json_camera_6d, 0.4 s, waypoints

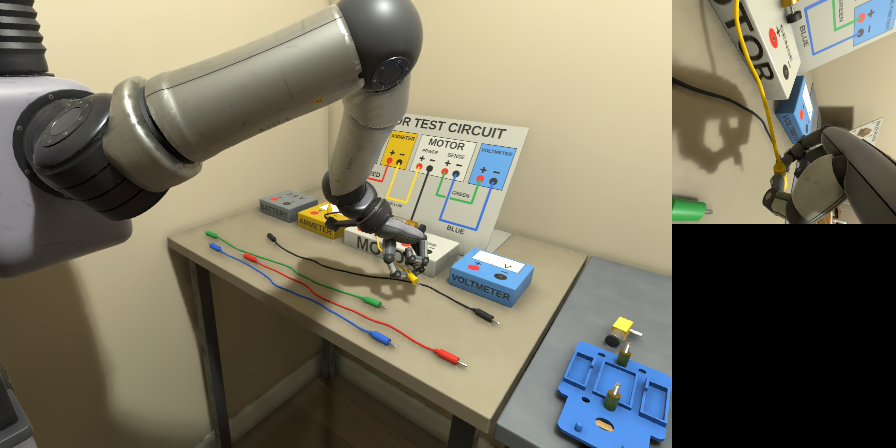R 130 95 682, 20 98 -6, 90 -16 40, 2, tips 14 28 90, 16 48 91, 6 37 55, -8 33 50. Base. Camera 404, 1 -92 -39
{"arm": {"position": [0.130, 0.095, 0.682], "rotation": [-0.379, 0.140, 0.915, 0.903, -0.162, 0.399], "gripper": 0.002, "thumb": [0.014, 0.028, 0.090], "index": [0.016, 0.048, 0.091], "middle": [0.006, 0.037, 0.055], "ring": [-0.008, 0.033, 0.050]}, "base": [0.000, 0.000, 0.000]}

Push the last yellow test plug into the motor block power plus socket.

{"arm": {"position": [0.084, 0.048, 0.710], "rotation": [-0.386, -0.208, 0.899, 0.921, -0.147, 0.362], "gripper": 0.000, "thumb": [0.015, 0.034, 0.087], "index": [0.017, 0.042, 0.088], "middle": [0.006, 0.037, 0.053], "ring": [-0.008, 0.034, 0.048]}, "base": [0.000, 0.000, 0.000]}
